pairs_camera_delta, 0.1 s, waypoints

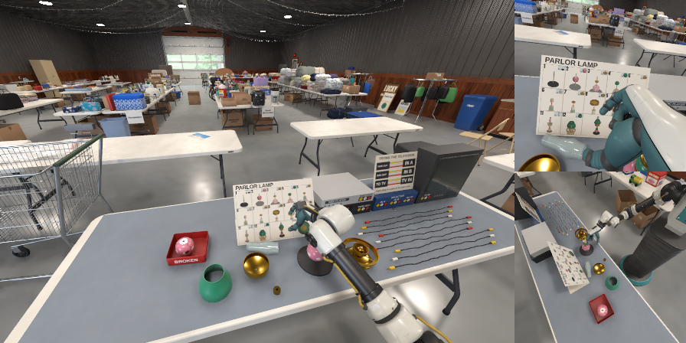R 127 182 737, -48 62 62, 13 -65 75, 38, tips 15 10 124, 15 83 125, 6 44 74, -10 40 66, -22 39 60. Base. Camera 1530, 0 -88 -47

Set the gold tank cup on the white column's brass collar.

position x=-70 y=+5 z=-9 rotation rx=+0.6 ry=-7.7 rz=-12.2 grip=+1 thumb thumb_x=+0 thumb_y=-1 thumb_z=+0 index index_x=+0 index_y=+1 index_z=+0 middle middle_x=+0 middle_y=+0 middle_z=+0 ring ring_x=+0 ring_y=+0 ring_z=+0 little little_x=+1 little_y=+1 little_z=-1 | base forward=+0 left=+0 turn_left=+0.0
